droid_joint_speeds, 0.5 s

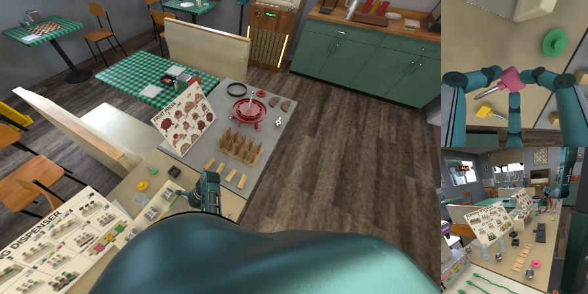R joints 21 0 96 32 -111 49, 378 -51 86, 21 -4 -98, 38 -92 11, 33, tips 0 -28 152, 15 8 148, -25 14 152. Torso joints 839. Base. Head -25 55. Camera 96 -31 923, 52 -24 -82, -42 -91 0

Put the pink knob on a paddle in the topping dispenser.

[-0.15, -0.12, 0.17, -0.26, 0.00, -0.57, 0.88, 0.000, 0.000, 0.000, -0.002, -0.002, -0.002, 0.000, 0.000, 0.000, 0.000, 0.000, 0.000, 0.000, 0.00, 0.00]
